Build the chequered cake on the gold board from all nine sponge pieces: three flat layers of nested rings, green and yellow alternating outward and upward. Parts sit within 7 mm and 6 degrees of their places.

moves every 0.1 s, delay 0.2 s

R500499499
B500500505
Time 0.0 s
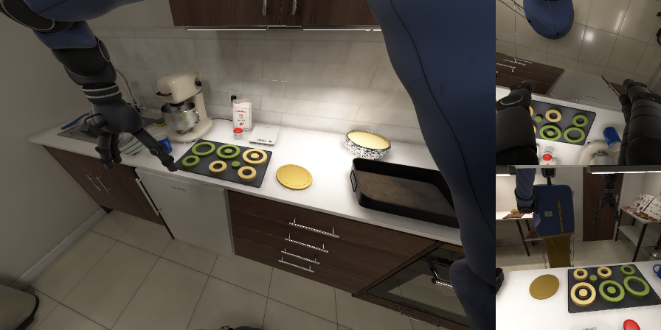C540 R424575341500600500401500512152t500408677i515590678m485590678e532464328

B500500518
B500500535
B500500550
B500500561
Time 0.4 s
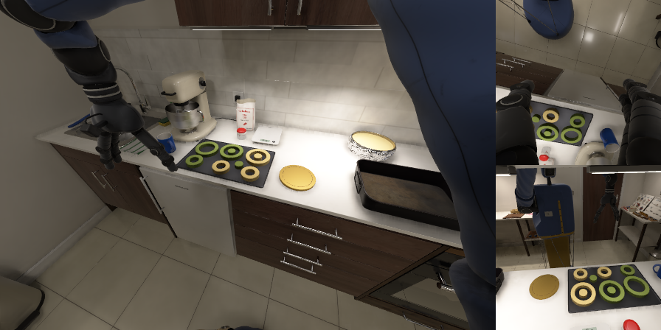C540 R424575341499600499401499512152t500408677i515590678m485590678e532464328

B500500568
B500500568
B500500563
B500500553
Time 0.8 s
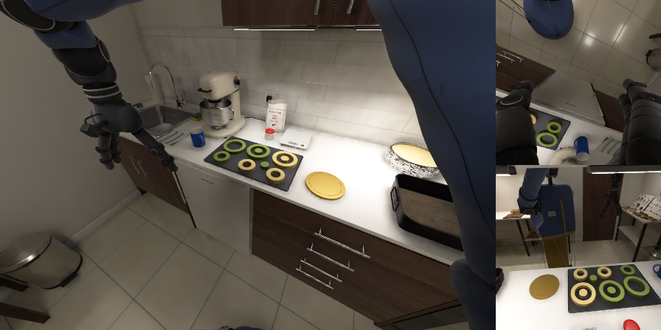C540 R424575341500600499401500512152t500408677i515590678m485590678e532464327

B500500538
B500500520
hold
hold
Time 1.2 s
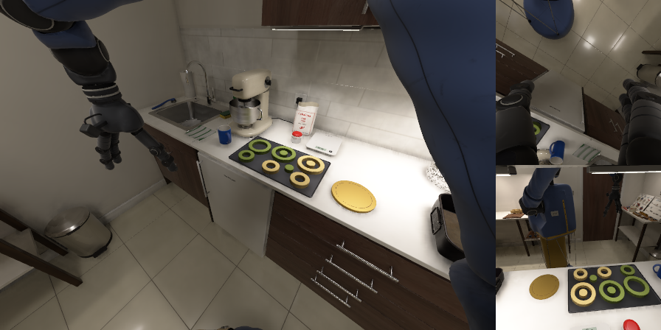C540 R424576341500600500401500512152t500408677i515590678m485590678e532464327

hold
hold
hold
R506502502t500506500i500494500m500494500
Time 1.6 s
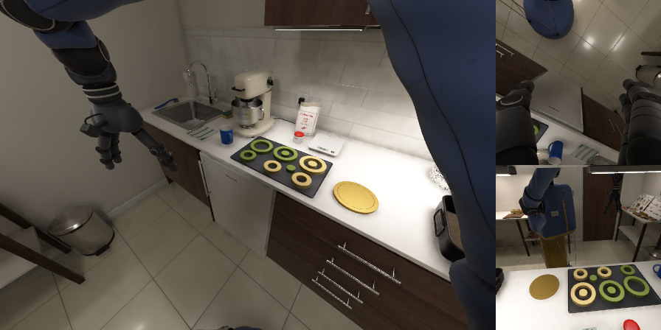C540 R424575341500600499401500512152t500408677i515590678m485590678e532464328

R514504506500499500500t500512500i500488500m500488500
R524507511500497500500t500511500i500489500m500489500
R532510514500495500500t500509499i500490499m500490499
R539513518500492500500t500507499i500489499m500489499e533503508
R545515521500491500500t500506500i500489500m500489500e537502506
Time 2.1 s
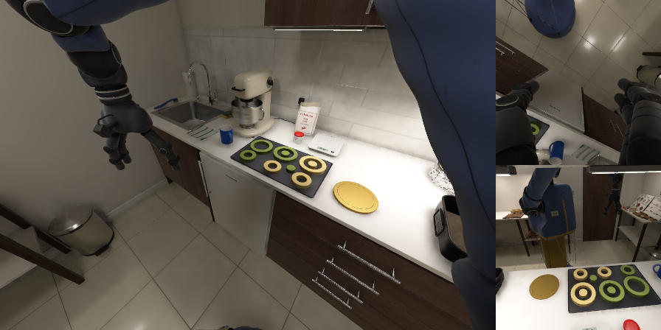C540 R431578345500600499400500509136t500420677i515578679m485578679e540465331

R548516522500490500500t500506500i500488500m500488500
R548516522501490500500t500507500i500487500m500487500
R548515522501490499500t500508500i500488500m500488500
R547515522500490499500t500508500i500488500m500488500e535504503
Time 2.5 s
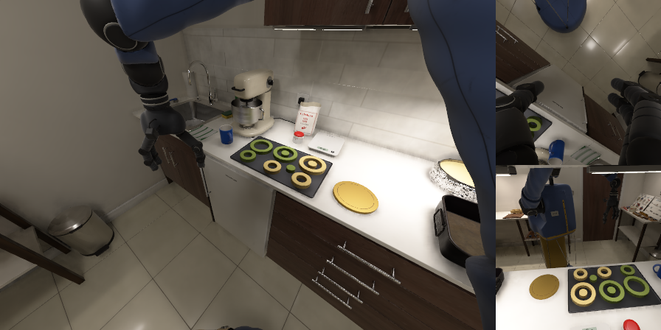C540 R449585353499600499400499496113t500428677i515564678m485564678e557466333

R546515522500490499500t500509500i500488500m500488500e535504502
R546516523500490499500t500509500i500488500m500488500e534505501
R547516523501491499500t500510500i500488500m500488500e534506500
R547516523500491500500t500510500i500489500m500489500e533507500
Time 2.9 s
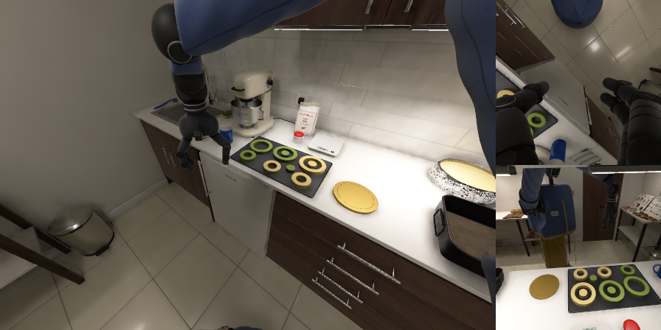C540 R469592363499600499402499481088t500438677i515549678m485549678e572468334

R546516522500490500500t500510500i500495500m500495500
R546516522501490499500t500511500i500496500m500496500
R546516522501490499500t500512500
R546515522501490499500t500501500e528507497
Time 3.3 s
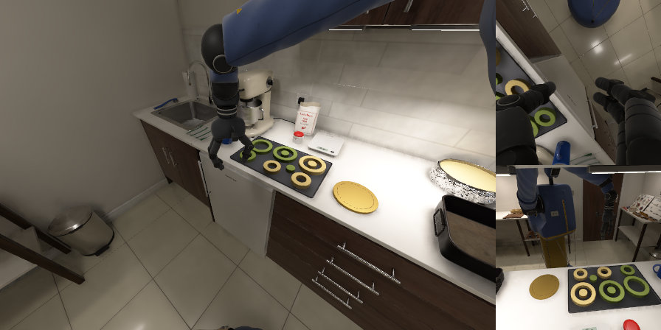C540 R489599373499600499405499467065t500451677i515538678m485538678e586471333

R547516523501490499500t500503499i500496499m500496499e527507497
R546516522500491499500t500501500i500499500m500499500e526508497
R546517522500491500500t500506500i500498500m500498500e526510498
R546517522501490500500t500503500i500502500m500502500e525510498
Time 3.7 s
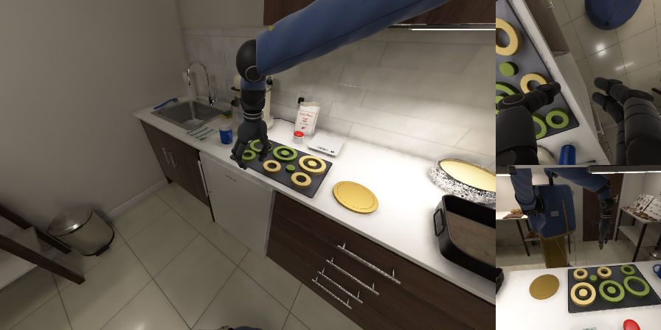C540 R509606383500600500411500454056t500457676i515535678m485535678e597474332

R547517522501490499500i500499500m500499500e523510498
R546517522501490499500t500501500i500501500m500501500e527520502
R546517522500490499500i500501500m500501500e532528504
R545517522500490500500e534532505
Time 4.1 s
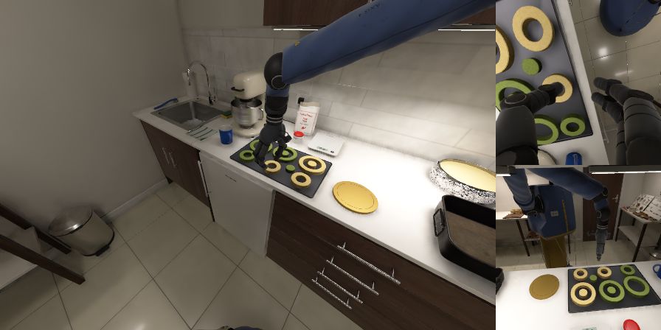C540 R528614392499600499419499442052t500461676i515536678m485536678e608479331

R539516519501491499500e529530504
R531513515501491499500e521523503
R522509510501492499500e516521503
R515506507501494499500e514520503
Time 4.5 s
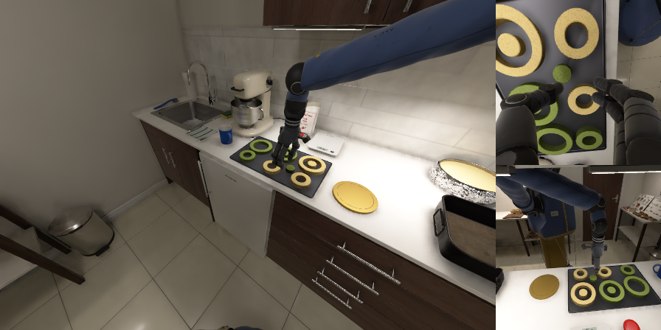C540 R546622401499600499428499431052t500462676i515536678m485536678e620490332

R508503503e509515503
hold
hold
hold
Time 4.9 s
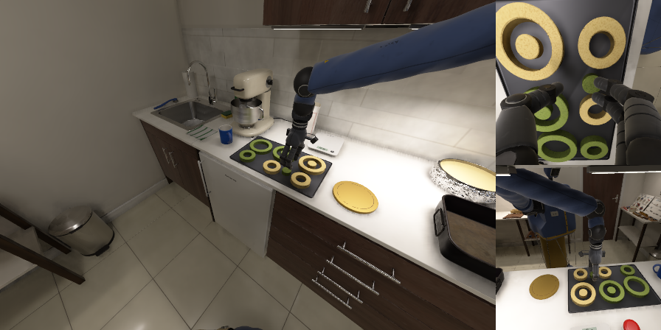C540 R552624404500600500433500426052t500462676i515537678m485537678e624495332

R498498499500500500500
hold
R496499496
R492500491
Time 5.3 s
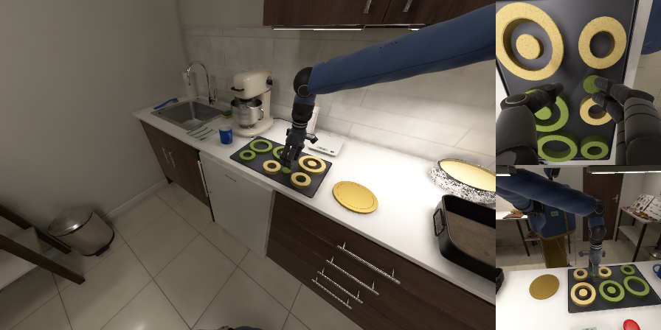C540 R552624404500600500433500426052t500462676i515537678m485537678e624495332

R487502488
R485506486
R488512489
R494518494
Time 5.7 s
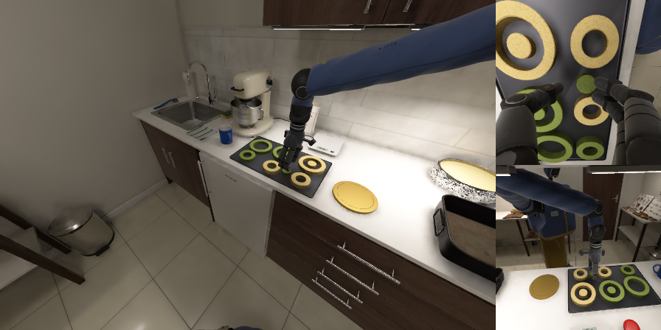C540 R548626400500600500433500426052t500462676i515537678m485537678e624496333

R498518498t500508500i500492500m500492500
R499512499t500512500i500488500m500488500
R499504499t500512500i500489500m500489500
Rt500512500i500488500m500488500
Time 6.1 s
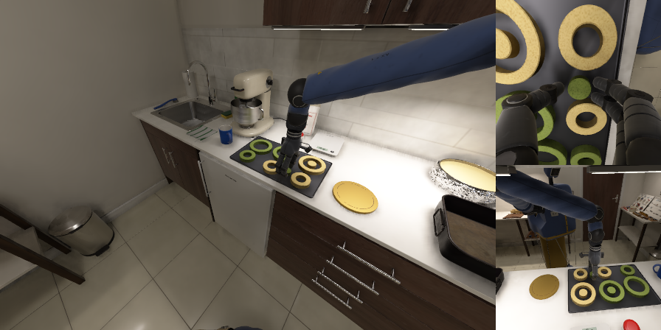C540 R547633398500600500433500426040t500468677i515531678m485531678e623500335

R499500499t500502499i500500499m500499499
R499501499t500505497i500498498m500497498
Rt500508496i500496497m500495497
hold
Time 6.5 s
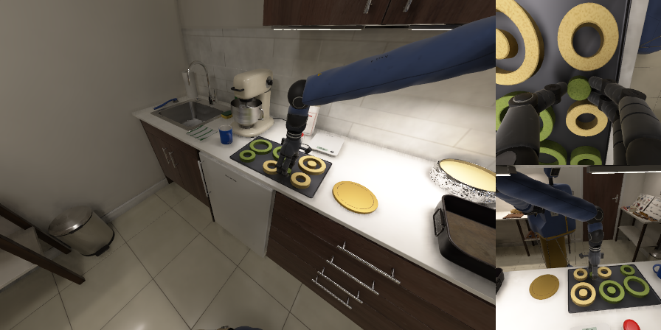C540 R547633398500600500433500426036t500470677i515528678m485529678e624501335

R498496499i500495499m500494499
R498490499e499495498
R499482499e498490496
R499474499e500487493
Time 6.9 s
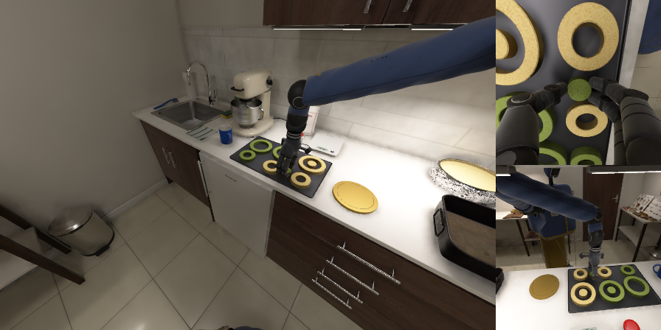C540 R546632398500600500433500426035t500471676i515528677m485529678e623499335

R499476499e500490494
R499487499
hold
hold
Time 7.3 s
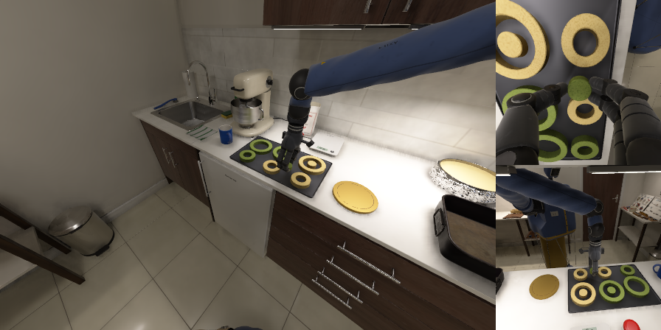C540 R547624398500600500433500426035t500471676i515528678m485529678e624494332

hold
hold
hold
R497497498
R497497498
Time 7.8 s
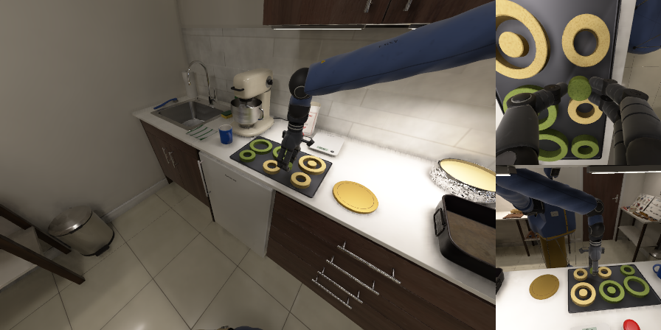C540 R547624398500600500433500426035t500471676i515528678m485529678e623494332

hold
R499498499
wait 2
R503499497
R509499494
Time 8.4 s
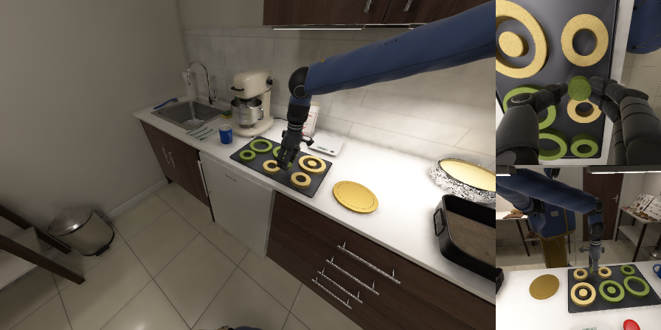C540 R546623398500600500433500426035t500471676i515528678m485529678e623494332

R517499489500501500500
R525499484500503500500
R533499480500505500500e530502480
R539499477500506500500e535502475
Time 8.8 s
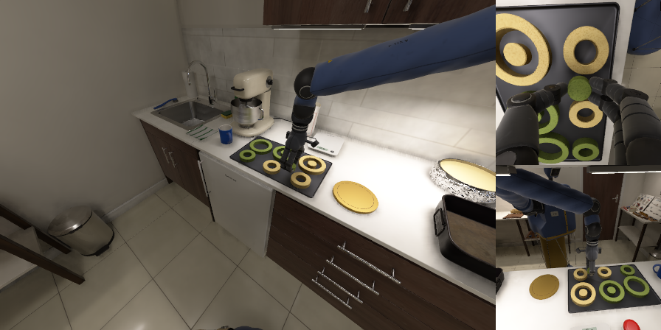C540 R553623394500600500431500427035t500471676i515528678m485529678e630495328

R543499475500507500500e537503472
R544499474500507500500
R544499475499507499500
R544499475499506499500
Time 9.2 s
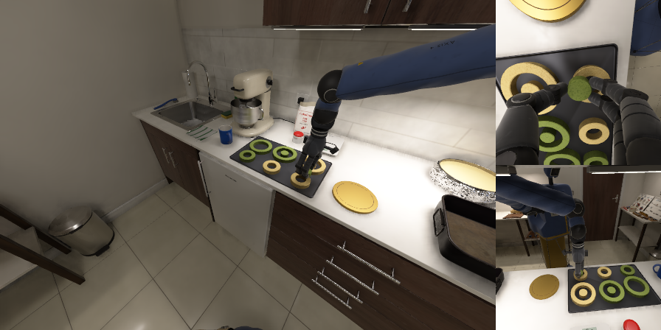C540 R570624385499600501425500434035t500471676i515528678m485529678e645496316

R544499475499506499500e535507465
R544499474500507500500e533507463
R544500474500507499500e532509463
R544501474499507499500e531512463
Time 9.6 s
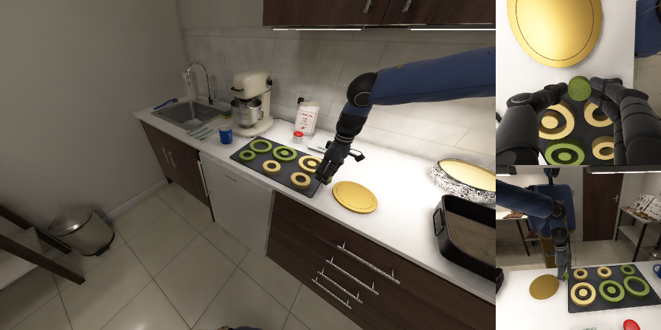C540 R589624374499600500419500441035t500471676i515528678m485529678e660498301

R540503477499507499500e527513467
R533503481500507499500e522511471
R525502485500505499500
R517501489499504499500
